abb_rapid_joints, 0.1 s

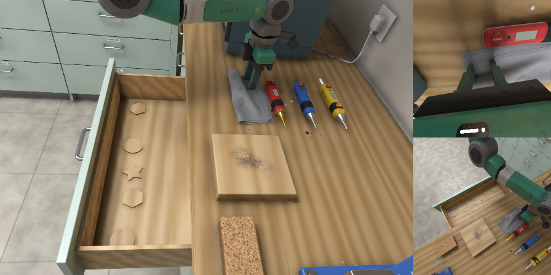R joints 11 19 -29 72 9 -89 9, 476 86 179, -1 0 -100, 15 -99 0, 36. Torso joints 418. Base. Camera 238 -593 680, 14 66 -73, 99 -7 12
MoveAbsJ [10.5,18.9,-29.3,71.7,9.1,-88.6,8.7], vmax, fine, tool0;
g_MoveTo 36.1;
Set_torso [417.6];
Set_base [0.0,0.0,0.0];

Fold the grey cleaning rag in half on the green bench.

MoveAbsJ [9.7,19.9,-28.9,70.2,9.2,-87.7,11.3], vmax, fine, tool0;
Set_base [-0.2,0.0,0.0];
